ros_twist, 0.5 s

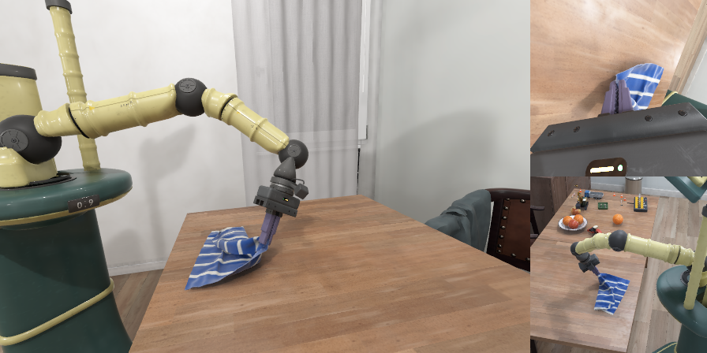R 529 286 70, -12 -46 -88, -26 -84 48, 3. Camera 847 -145 339, -57 80 -21, 82 57 -5

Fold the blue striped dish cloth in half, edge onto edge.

twist: {linear: {x: 0.004, y: 0.020, z: -0.042}, angular: {x: -0.29, y: 0.09, z: 0.29}}
gripper: {position: 0.003}
